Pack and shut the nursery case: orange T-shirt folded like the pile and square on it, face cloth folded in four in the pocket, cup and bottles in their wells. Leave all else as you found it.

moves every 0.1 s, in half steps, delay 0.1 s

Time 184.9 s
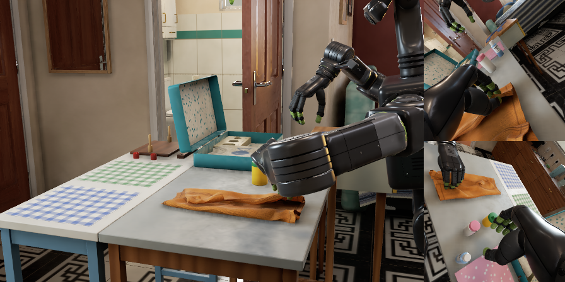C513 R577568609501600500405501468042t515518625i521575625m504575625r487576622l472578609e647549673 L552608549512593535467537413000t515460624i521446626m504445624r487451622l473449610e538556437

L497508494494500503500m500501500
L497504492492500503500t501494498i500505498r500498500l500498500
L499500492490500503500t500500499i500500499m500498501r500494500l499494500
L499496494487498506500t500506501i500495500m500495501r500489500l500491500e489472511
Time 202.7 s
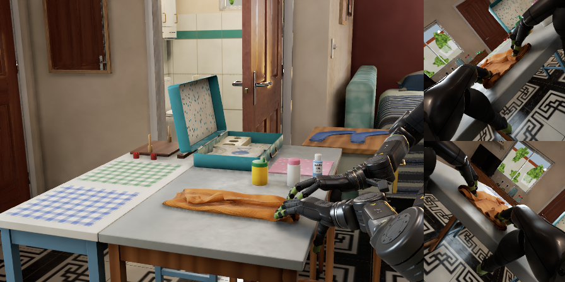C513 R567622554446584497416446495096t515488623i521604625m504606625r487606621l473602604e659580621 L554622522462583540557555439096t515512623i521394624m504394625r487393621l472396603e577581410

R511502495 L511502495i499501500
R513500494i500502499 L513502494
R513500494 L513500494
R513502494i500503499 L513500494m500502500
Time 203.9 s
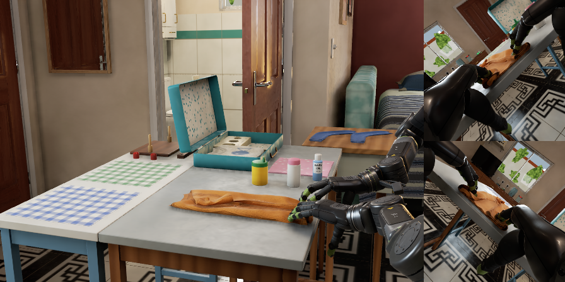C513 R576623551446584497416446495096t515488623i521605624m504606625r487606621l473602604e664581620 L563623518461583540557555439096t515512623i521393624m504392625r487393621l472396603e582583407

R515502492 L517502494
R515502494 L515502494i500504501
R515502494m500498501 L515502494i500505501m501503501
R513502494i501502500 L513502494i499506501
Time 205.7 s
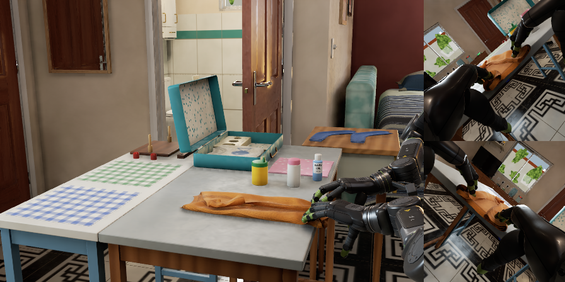C513 R582622548446584497416446495096t515489623i521605624m504606625r488604621l472600605e668582619 L570622516461583540557556439096t515511623i521399626m504396625r487396621l472398603e585584405

R492490501t500506501i500493501m500494500r500495500l500499500 L494496505t500494501i500497499m500505500r500503500l500501500
R490490501t500504500i500494500m500490500r500494500l500498501 L493496505t500496500m500505500r500504500l500500501
R490492501t500505500i500494500m500494500l500498501 L493494505t500496500m500507500r500506500l500503502
R490492501i500496500m500495500r500494500l500496502 L491494507r500506500l501507503
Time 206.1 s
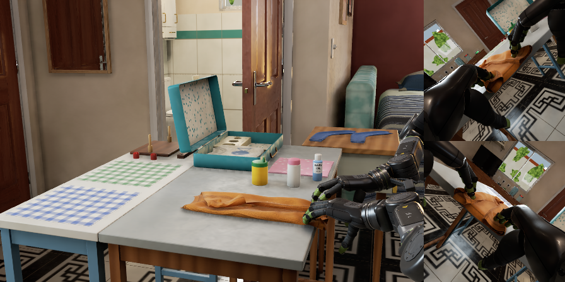C513 R581621548447585496415447495088t515496625i521598626m504600625r488597621l473597606e667582620 L570621516463584539558554438090t515503625i521397625m504400625r487403621l472401605e584584405

R490494501t500505500i500494500m500494500r500494500 L493492507t500495500m500506501r500506500l501508503
R490494499t500509500m500495500r500494500l500496502 L493492507m500505501r500506500l500507503
R490496499t500505500i500495500m500494500r500494500l500496502 L494492505t500495500m500506500r500506500l500506502
R492496499t500508500i500495500m500495500r500494500l500496501 L495494507t500491500m500510500r500506500l500507501
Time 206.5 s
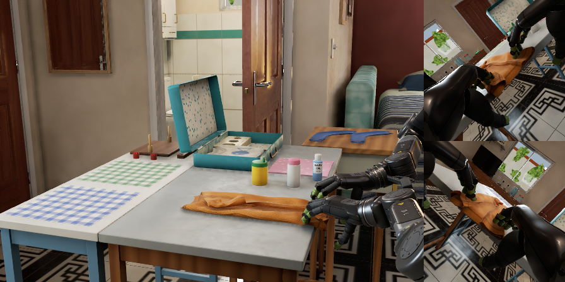C513 R579619548447585496415447495073t515504625i521591625m504591625r488590621l472592608e665582619 L568620518463584539558554438080t515498625i521397625m504408626r487411621l472409609e583584407

R492494499t500504500i500494500m500494500r500495500l500494501 L495494507t500498500i500501500m500500499r500495500l500496498
R492492497t500509500i500490500m500490500r500495500l500492500 L493494507t500501500i500499500m500501500r500501500l500497499
R490492499t500501500i500499500m500499500l499498499 L493494507t500498500i500504500m500504500r500507500l500505500
R490494499t500499500i500499500m500499500r500499500l499501499 L493494507t500491500i501507499m500512500r500512500l500512501
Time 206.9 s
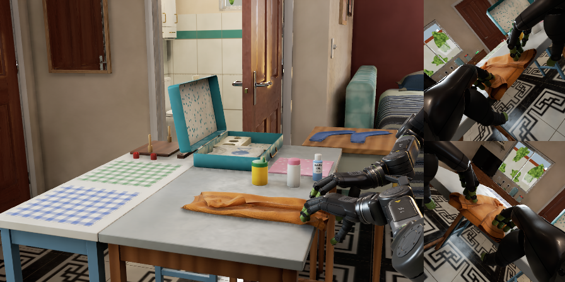C513 R577618547447585496415447495057t515511625i521582626m504583625r488583621l473582611e663582619 L567619519463585539558553438074t515494625i521400626m504411625r487412621l472409608e582584408

R490494499t500502500i500496500m500496500r500495500 L493494507t500490500m500512500r500512500l500514501
R492494499t500509500i500489500m500489500r500489500l500495500 L493494507t500490500i500505499m500512500r500510500l500510500
R492494501t500511500i500488500m500488500r500488500l500490500 L493494507t500491500i500506499m500506500r500506500l500506500
R492492501t500511500i500488500m500488500r500489500l500490499 L494494505t500491500i500511500m500506500r500505500l500504500
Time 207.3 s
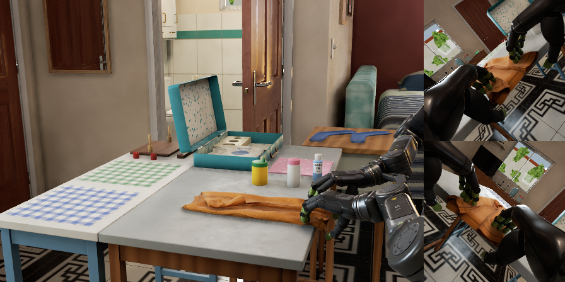C513 R576617547447585497415447495047t515515625i521576626m504577625r488575621l472581610e662582619 L566618520463584539558554438052t515484625i521408626m504425626r487427621l472426609e581584409

R492490499t500511500i500494500m500494500r500495500l500490499 L494494505t500490500m500507500r500505500l500505500
R492490499t500511500i500494500m500495500r500496500l500489500 L497492506t500489500i500511500m500511500l500505500
R492492499t500505500i500494500m500495500r500496500l500494500 L497490506t500495500i500512500m500507500r500506500l500505500
R494492501t500506500i500494500m500495500r500496500l500495500 L497490506t500495500i500512500m500507500l500505500
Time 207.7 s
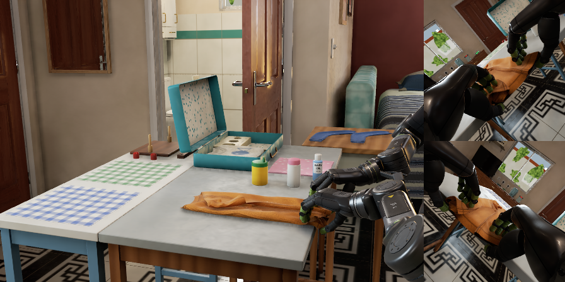C513 R574616547447585497415447495025t515528625i521567626m504568626r488567621l472567609e660582619 L565617521463584539558553438029t515472625i521421626m504433626r487433621l472431609e580584410

R494494499t500505500i500494500m500495500r500496500l501495500 L496492504t500495499i500513499m500507499r500505500l500505500
R496494498t500506500i500494500m500494500r500496500 L496494504i500513500r500505500l500506500
R496496498t500506500i500494500m500495500r500496500l500495500 L496494502t500495500i500505500m500506500r500505500l500506500
R498494498m500494500r500496500l500496500 L494494503i500505500m500504500r500505500l500505500
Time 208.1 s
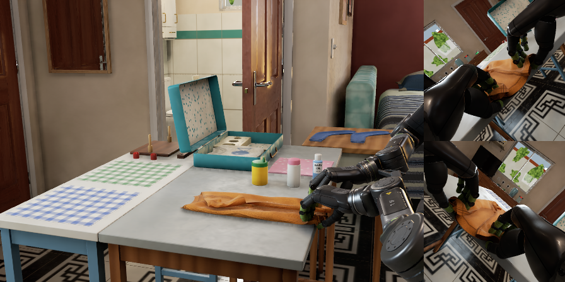C513 R573615547447585496415447495014t515533625i521560626m504562626r488563621l473562609e660582619 L564615522463585539558553438015t515468624i521435625m504440626r487438621l472437609e579584411

R496496498t500505498i500497499m500499499r500492500l500493500 L494496503t500495500i500506500m500505500r500505500l500505500
Rt500510497i500495498m500497499r500491500l500493500 L494496503t500497499i500506500m500506499r500505500l500506500
R496498500t500508498r500492500 Li500506500m500506500r500505500l500506500
Rt500509498i500496499 L496498502i500507500m500506500r500505500l501506500
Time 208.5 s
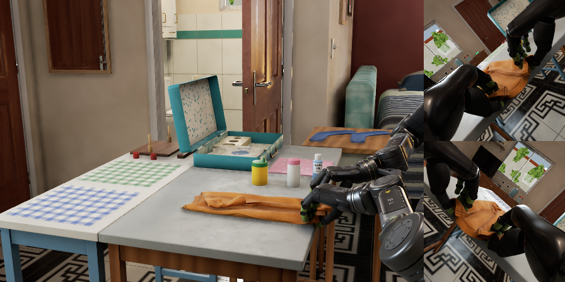C513 R573614547447585496415447495006t515536625i521555625m504558625r488555622l472555609e659582619 L564615523463585539558553438010t515469626i521442626m504445626r487444622l472443609e579584411

Rt500509497i499496499 Lm500506500r500505500l501506500
R496498500500500500500 Li500508499r500505500
Lt499494499i500505499m500502499r500505500
Lt500488498i499506498m500503498
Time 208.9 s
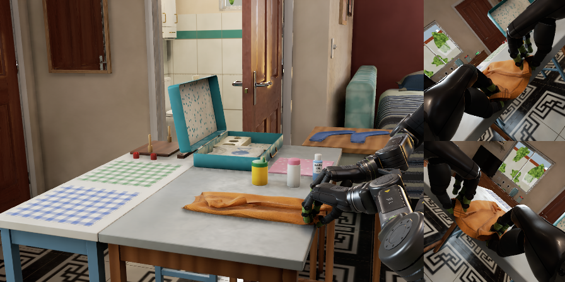C513 R573614547447585496415447495004t515536625i521554625m504557625r488551622l472553609e659582619 L564614523463584539558554438005t516469625i521449626m504450627r487451622l473451610e578584411

Lt500483495i499507497m500505497
Lt500483495
Lt500483495i499508497
hold
R498498502e496494504 L496500500
